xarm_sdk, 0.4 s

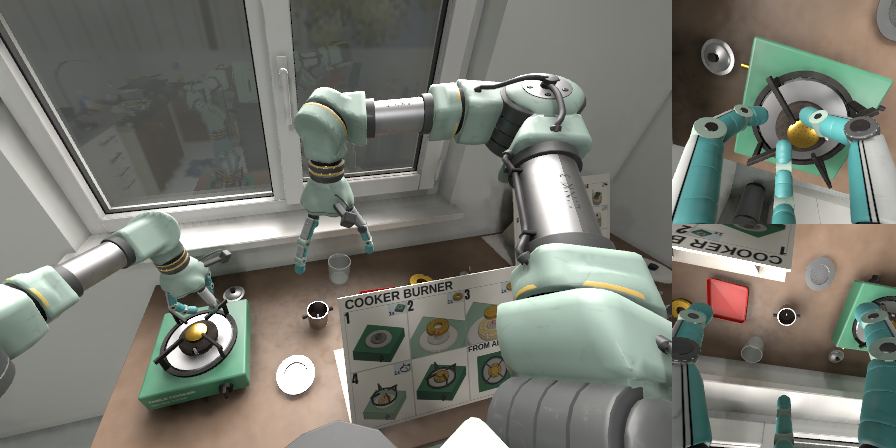R 455 -274 347, 0 0 -100, 66 75 0, 142, tips 0 -82 147, 71 41 147, -71 41 147. L 623 -26 162, 6 -13 -99, -90 -43 0, 37, tips 0 26 147, 23 -13 147, -23 -13 147. Base. Head -34 35. Camera 100 -50 698, 67 -46 -58, -56 -83 0
right.set_servo_cartesian([455.2, -274.2, 347.2, -179.9, -0.2, 138.7])
right.set_gripper_position(850)
right.move_thumb(0.0, -81.8, 146.7)
right.move_index(70.8, 40.7, 146.7)
right.move_middle(-70.7, 40.7, 146.7)
left.set_servo_cartesian([623.2, -26.3, 161.5, 179.9, -8.0, -64.5])
left.set_gripper_position(221)
left.move_thumb(0.0, 26.3, 146.8)
left.move_index(22.9, -13.3, 146.9)
left.move_middle(-23.0, -13.3, 147.0)
base.move(0.0, 0.0, 0.0)
head.move(-34.3, 35.5)

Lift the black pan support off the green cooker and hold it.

right.set_servo_cartesian([455.1, -275.7, 347.0, -179.9, -0.2, 138.7])
left.set_servo_cartesian([625.0, -27.3, 123.6, 179.9, -7.8, -65.4])
left.set_gripper_position(224)
left.move_index(23.1, -13.5, 147.0)
left.move_middle(-23.1, -13.5, 147.0)
base.move(0.0, -0.1, 0.0)
head.move(-34.2, 35.5)
